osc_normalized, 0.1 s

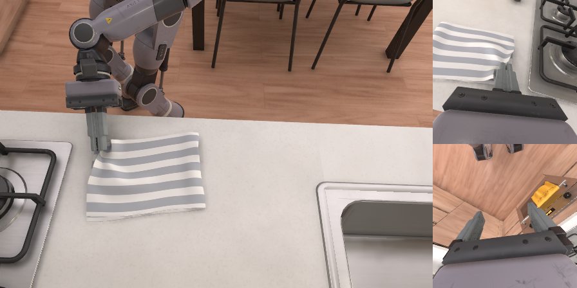R 341 12 605, 0 0 -100, 0 100 0, 94. L 454 618 408, 51 68 -53, 80 -60 0, 2. Camera 533 1007 972, -38 -36 -85, -73 69 3

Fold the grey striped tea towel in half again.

[0.000, 0.000, 0.000, 0.000, 0.000, 0.000, -1.00, 0.017, -0.019, -0.006, 0.000, 0.000, 0.014, 0.81]
